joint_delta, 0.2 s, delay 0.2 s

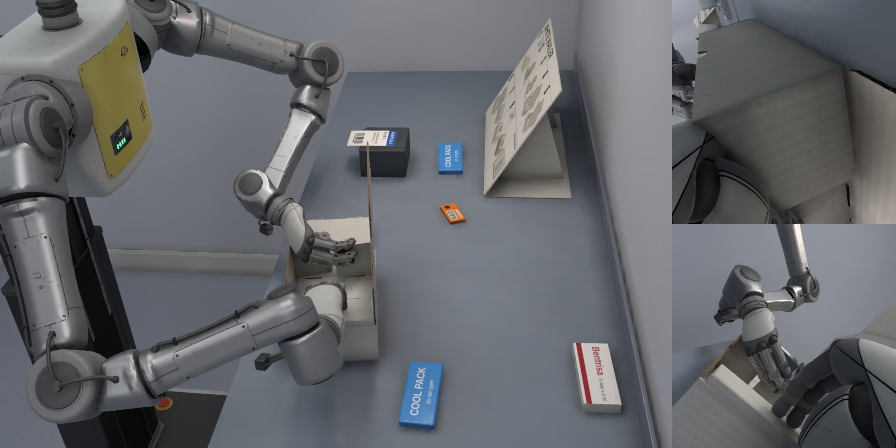R joints 15 43 -13 103 111 -77 -75, 511 -203 83, 4 53 -84, -13 84 53, 40, tips 14 23 134, 25 79 136, 7 79 136, -11 79 132. L joints 57 37 -117 115 -40 -74 40, 508 26 60, 92 15 -36, -14 99 5, 0, tips 17 -43 134, 24 -57 135, 7 -56 136, -11 -43 127. Torso joints 832. Base. Camera 771 -1215 988, -18 81 -56, 98 17 -8

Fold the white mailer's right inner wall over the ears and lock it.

R454512466628306612529499t499499500i500500500m500499499r500500500 L493496493480476500505500t502479491i499514494m499508496r500495503 T499 B500500500
